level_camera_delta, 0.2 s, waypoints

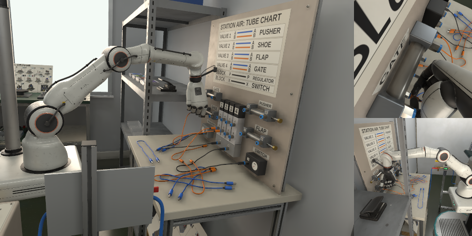R 143 290 1342, 1 75 66, 22 65 -73, 0, tips 21 56 154, 26 80 157, 9 64 88, -15 61 79, -32 60 72. Base. Camera 1311, 2 24 97, 100 -8 0

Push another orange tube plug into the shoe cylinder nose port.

R500498500500499500500t507516492i504481489m500500500r500500499l501500500 B500500500
